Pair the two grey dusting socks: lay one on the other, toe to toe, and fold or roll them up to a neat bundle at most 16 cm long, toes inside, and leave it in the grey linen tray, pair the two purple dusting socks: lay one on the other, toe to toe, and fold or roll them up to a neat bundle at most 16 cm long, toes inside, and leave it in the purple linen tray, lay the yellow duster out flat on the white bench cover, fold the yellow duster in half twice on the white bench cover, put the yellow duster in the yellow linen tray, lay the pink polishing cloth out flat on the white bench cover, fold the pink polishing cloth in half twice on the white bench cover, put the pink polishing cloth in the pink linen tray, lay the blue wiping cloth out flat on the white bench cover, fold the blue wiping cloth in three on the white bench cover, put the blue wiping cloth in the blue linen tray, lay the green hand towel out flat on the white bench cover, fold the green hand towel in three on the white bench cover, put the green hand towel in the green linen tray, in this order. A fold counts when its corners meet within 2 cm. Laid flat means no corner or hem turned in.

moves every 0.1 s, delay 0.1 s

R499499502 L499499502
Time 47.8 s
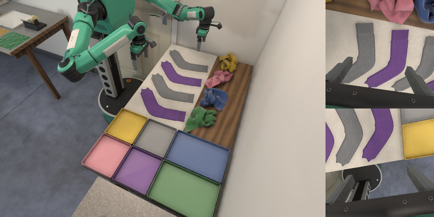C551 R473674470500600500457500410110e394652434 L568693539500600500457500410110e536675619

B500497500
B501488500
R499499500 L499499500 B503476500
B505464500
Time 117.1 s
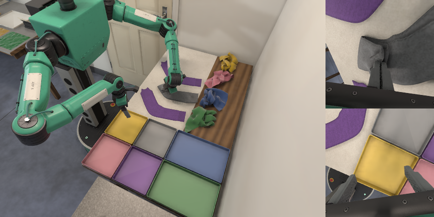C551 R455713420517598503517500401100e386645348 L510749491479587546536550421002e511669553

hold
hold
hold
L499499501500500500514
L499499501500500500509
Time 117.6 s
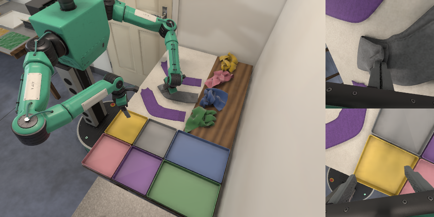C551 R455713420517598503517500401100e386645348 L510749491479586546536550422008e511669553

hold
hold
L499499501499500500511
hold
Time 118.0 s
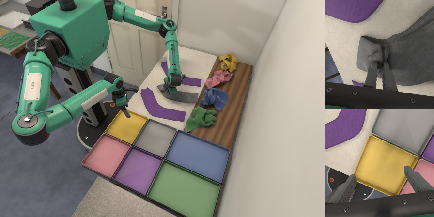C551 R455713420517598503517500401100e386645348 L510749491479587546536550421021e511669553

hold
hold
L500498500500500500503
L501494499
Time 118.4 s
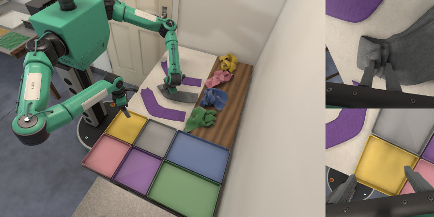C551 R455713420517598503517500401100e386645348 L510749491479587545536550421025e511669554

L501490497500500500503e502493495
L501487497
L501485498498500499503
L500483500495500497500
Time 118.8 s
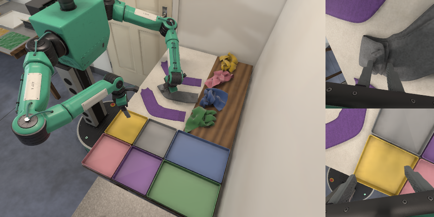C551 R455713420517598503517500401100e386645348 L511745490479587545536550421031e512667553

L499484504491500496503
L497487510487500494500
L495491515486500494503
L493495517485500493500
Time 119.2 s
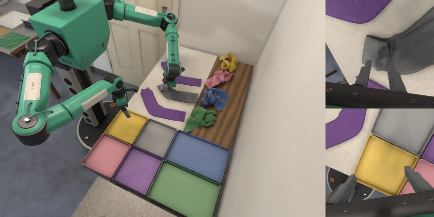C551 R455713420517598503517500401100e386645348 L510739492486594532539535415037e513663562

L492499517484500493504
L492502516485500494500
L492504515486500494503
L493506514486500494500
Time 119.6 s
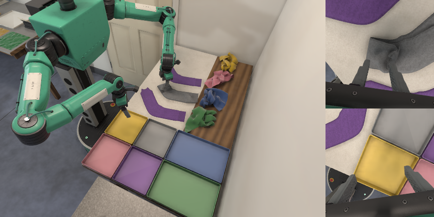C551 R455713420517598503517500401100e386645348 L507739499495599511541512410044e510662581

L494506513487500495503
L494506512489500496500e488499529
L495506509490500496503e490499524
L495506507492500496500
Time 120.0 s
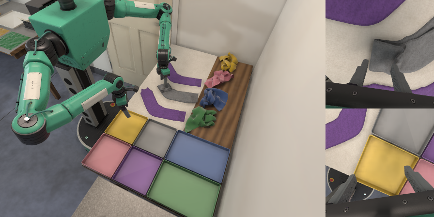C551 R455712420517598503517500401100e386645348 L505742504503600492541491409050e504663598

L497505505495500497500
L499501502
L499500500499500500500
L499499500
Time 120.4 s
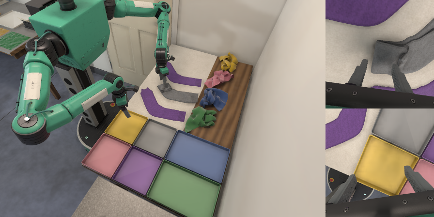C551 R455712420517598503517500401100e386645348 L504744505506599487541486410050e502663602

hold
L499501501500500500497
L498504500
L498508500499499500500
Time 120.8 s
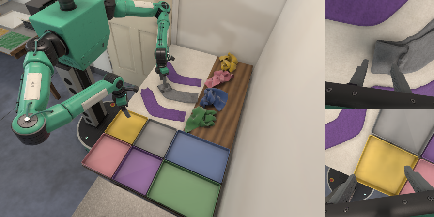C551 R455713420517598503517500401100e386645348 L504744505506599487541486410047e502663602

L499511501499499499500
L500513501498500499497
L499513500
L500512500499500499500
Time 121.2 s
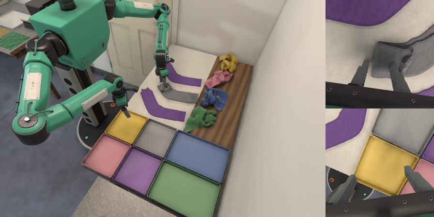C551 R455713420517598503517500401100e386645348 L504750505506599485541484410044e501667602

L500510500
L499507501
hold
L499500500
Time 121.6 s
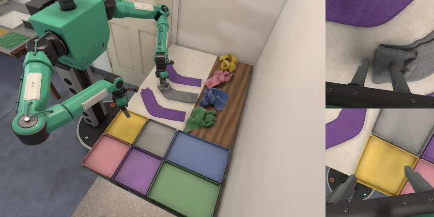C551 R455713420517598503517500401100e386645348 L504753505507598484541483411044e501668602

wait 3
L499499500500500500493
L500499499499500500500
L501499498497500499493
L501499497496500498500
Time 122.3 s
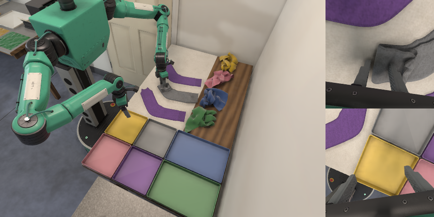C551 R455713420517598503517500401100e386645348 L504753505507598484541482411037e501668602

L501499497496500498493
L501499496495500497500
L501500497494500497493
L501500497493500497500
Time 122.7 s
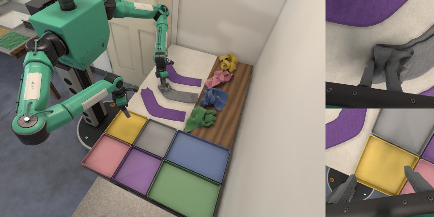C551 R455713420517598503517500401100e386645348 L505753504510597478541476412023e499669604

L501499497492500496495
L501499497491500496500
L500500498492500497497
L500499498495500498500e498499503
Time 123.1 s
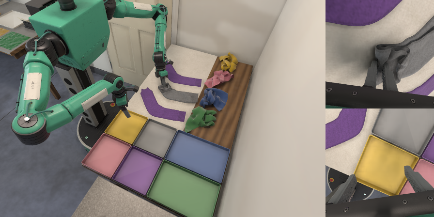C551 R455713420517598503517500401100e386645348 L506753502515593467539464415012e497670608

L500498497
hold
hold
hold
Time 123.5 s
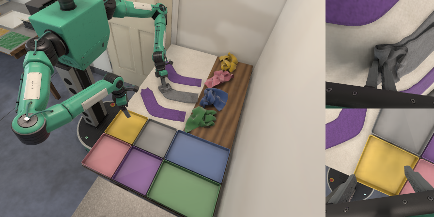C551 R455713420517599503517500401100e386645348 L506753501517592463539460417008e496669608

L499499500500500500495
hold
hold
hold
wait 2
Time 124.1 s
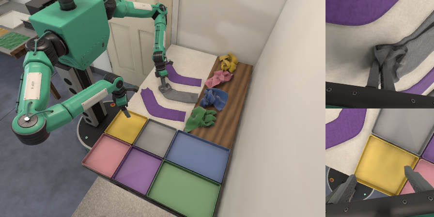C551 R455713420517599503517500401100e386645348 L506753501517592463539460417006e496669608

hold
hold
L498500500
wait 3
L501495499501498501500
L502491499503496503500
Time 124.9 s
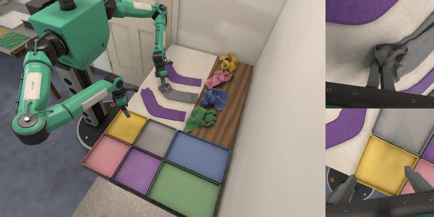C551 R455713420517599503517500401100e386645348 L506752501516592464540460417006e496669608

L503487498504494505500
L504486497504494505500
L505485496505493506500
L506485496505493506500
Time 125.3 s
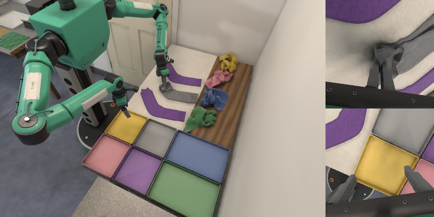C551 R455713420517599503517500401100e386645348 L507748500513594470548467419005e498668606

L507484495506492507500
L508484494506492507500
L509485493506491507500
L510487493507490508500e512493479
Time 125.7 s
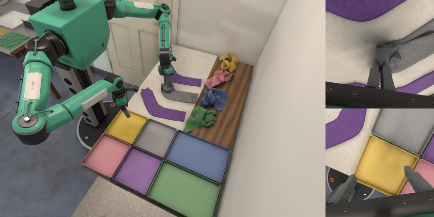C551 R455713420517599503517500401100e386645348 L511741497505598480561481423005e503665599

L511488492507490509500
L513488491508490509500
L513491490508490508500
L513494489508490508500
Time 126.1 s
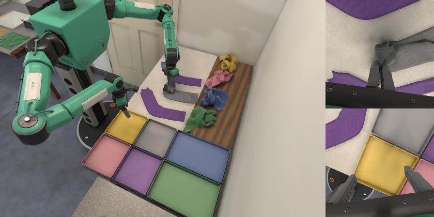C551 R455713420517599503517500401100e386645348 L516737494496599490572496431005e507663592

L513497489507490509500
L514500490507489509500
L513502491507489508500
L513504491507490508500
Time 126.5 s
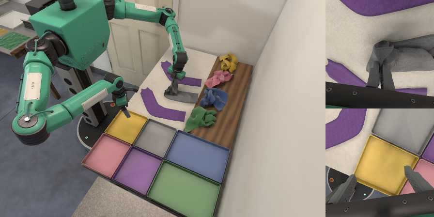C551 R455713420517599503517500401100e386645348 L523737489482598500582515445005e510664578

L512507491507491508500
L511509492507491508500
L509510494507491507500
L509511495506491507500
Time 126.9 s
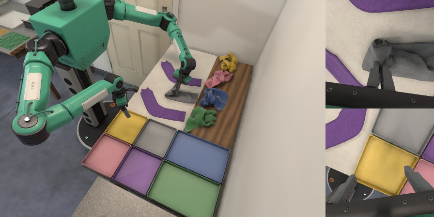C551 R455713420517599503517500401100e386645348 L527740486472596506585528456005e511666570

L507511495506492507500
L507511496506492506500
L505511497505493505500
L504511498504493505500
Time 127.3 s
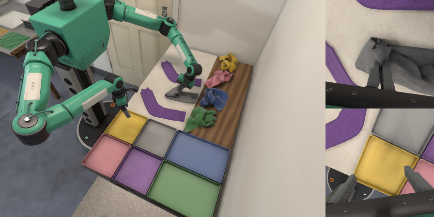C551 R455713420517598503517500401100e386645348 L531745484461592510587540470005e511669560

L503509498504494505500e498504479
L502508499503495504500
L501504499502498502500
hold
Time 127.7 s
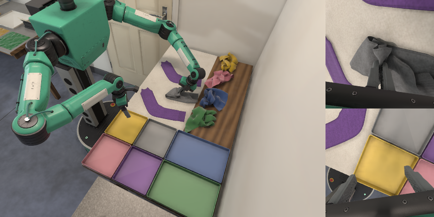C551 R455713420517598503517500401100e386645348 L532749483454588511586547479005e510672552

L499499500500500500500
hold
hold
L499499501
L499499501500500500514
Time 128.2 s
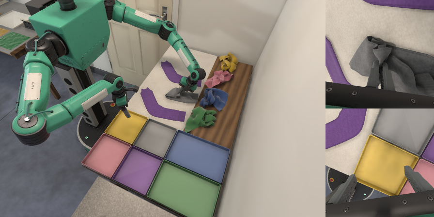C551 R455713420517598503517500401100e386645348 L532749482454588512585547478005e510672552

L499499501500500500508
hold
hold
L499499501500500500513
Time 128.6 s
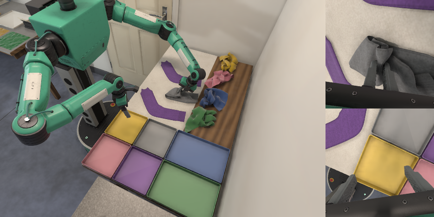C551 R455713420517598503517500401100e386645348 L532749483454588512585547478013e510672552

hold
hold
hold
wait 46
L500498501500500500506
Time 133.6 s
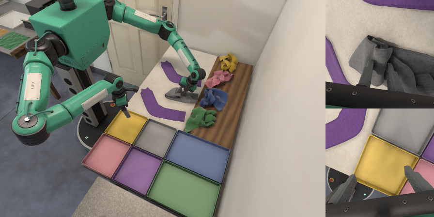C551 R455713420517598503517500401100e386645348 L532749483454588512585547478026e510672552

L502494500
L505491499500500499500
L509489498499500496500
L513488497498499493500
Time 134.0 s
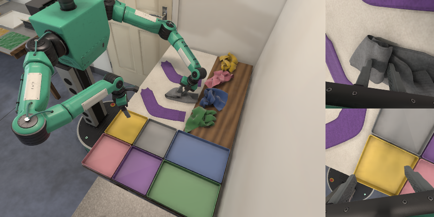C551 R455713420517598503517500401100e386645348 L534747482455588512586547478032e510671551

L518488495497499490500
L520490494497500489505
L522494493497501488500
L524497492497500488503
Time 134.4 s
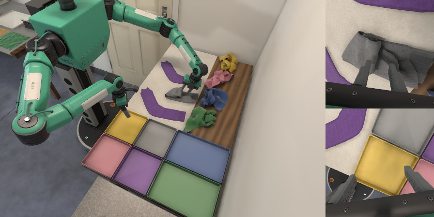C551 R455713420517598503517500401100e386645348 L543743479470595508592531477037e512667552

L525499491497500489500
L524500492497500489503e501495490
L521502493497500489500e500496492
L517502495497500491503e500498493
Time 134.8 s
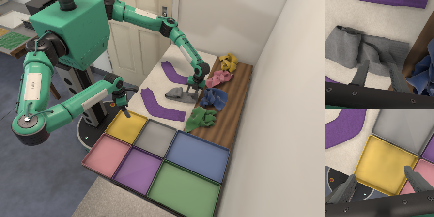C551 R455713420517598503517500401100e386645348 L552743476483599504596517476043e512665550

L514503496498500493500
L511503497499500494500
hold
hold
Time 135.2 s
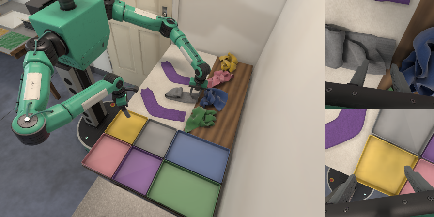C551 R455713420517598503517500401100e386645348 L558744474493600502597507476046e512665548

hold
hold
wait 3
L500504500499500500504
L501509499
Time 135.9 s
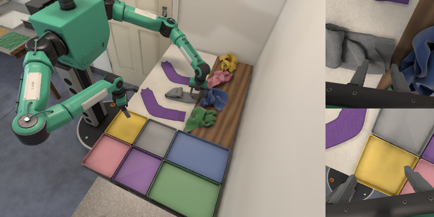C551 R455713420517598503517500401100e386645348 L558744474493600502597507476049e512665549

L501515498500500500500
L501517497
L501516498
L500512499500501500500
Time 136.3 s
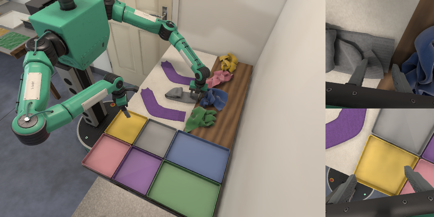C551 R455713420517598503517500401100e386645348 L559751473493600502597507476050e510668545

L499507501500500500503
L499502501500500500500
L500499501500500500495
hold
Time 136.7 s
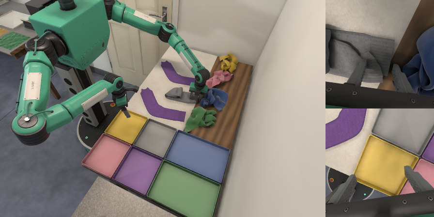C551 R455713420517598503517500401100e386645348 L559754472492600502597508476053e509670543

hold
hold
hold
L497499501500500501493
L496499502500500501486
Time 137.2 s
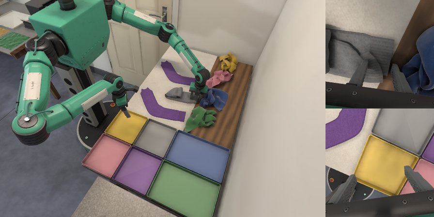C551 R455713420517598503517500401100e386645348 L559754472492600502597508476041e509670543

L495499502500500502500
L495499503500500502493
L495499502501500502500
L495499502501500502493
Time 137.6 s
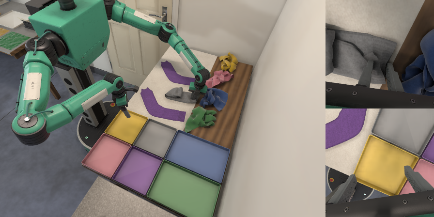C551 R455713420517598503517500401100e386645348 L557754473489599503596511476027e509670543

L495499501501500503500
L495499501501500504492
L495499501501500505500
L496499502501500505497
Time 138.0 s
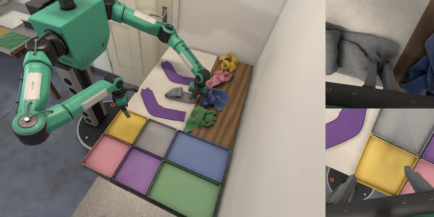C551 R455713420517598503517500401100e386645348 L555754473485599504596516476012e509670542

L496499503501500504500
L496498502501500504500
hold
hold
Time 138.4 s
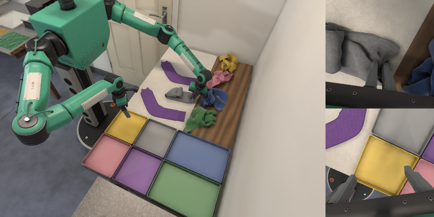C551 R455713420517598503517500401100e386645348 L554753473478597505594522476009e508671539

hold
L499499502500500500491
hold
hold
hold
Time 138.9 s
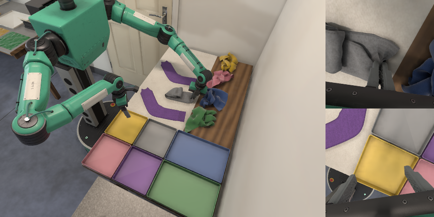C551 R455713420517598503517500401100e386645348 L554753474478597506594523476005e508671538

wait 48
L498495501499500498500
L496490502498500495500
L494485503498501494500
L492483504498501494500e507489522
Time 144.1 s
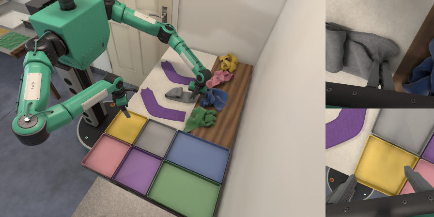C551 R455713420517598503517500401100e386645348 L553751474483598504595518476005e510669545

L491482504498500493500
L490481505497500492500
L488481505497501491500
L485482506497501491500
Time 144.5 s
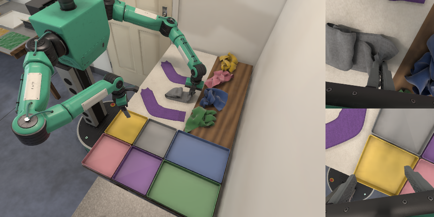C551 R455713420517598503517500401100e386645348 L550745475492600501596508475005e512665554

L483483507497501490500
L483484508497501490500
L481487507497501490500
L480490507497501490500e500492519
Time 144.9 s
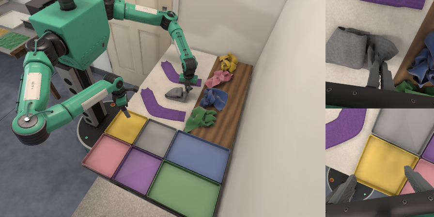C551 R455713420517598503517500401100e386645348 L544738478507600497596493473005e513661566

L480494508497501489500
L480497508497501489500
L480501508497501489500
L481504508497501490500
